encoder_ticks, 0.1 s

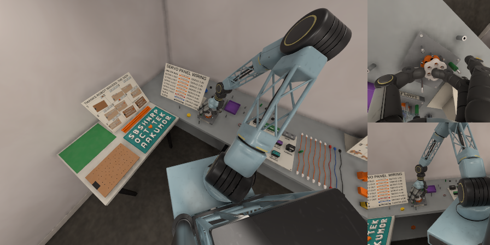R joints 52 44 34 119 -32 27 -69, 586 -186 53, 5 15 -99, 29 94 16, 12, tips 0 -20 158, 30 94 176, 0 16 160, -30 97 176. Torso joints 502. Base. Camera 9 187 871, 54 -13 -83, -24 -97 0
2636,2549,2434,3405,1679,2350,1265,12,0,-20,158,30,94,176,0,16,160,-30,97,176,502,0,0,2048

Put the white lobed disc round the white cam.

2634,2551,2431,3405,1676,2348,1267,0,0,-14,155,30,94,176,0,6,155,-30,97,176,502,0,0,2048
